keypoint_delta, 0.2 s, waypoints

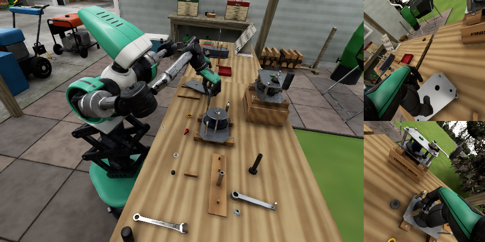R 158 437 775, 0 100 0, 98 0 -18, 6, tips 15 37 123, 24 58 125, 5 58 124, -10 43 56, -22 42 51. L 160 479 1082, 0 100 0, -76 0 -64, 25, tips 17 -19 106, 16 -75 107, 6 -44 75, -10 -40 66, -22 -39 60. Base. Camera 1447, 3 62 78, 100 -5 0

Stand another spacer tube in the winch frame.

R500505500506501498493501501t500510497i499495498m500494497r500500500l500500500 L500500500503500503497500497t500500500i500499500m500501500r500500500l500500500 B500500500
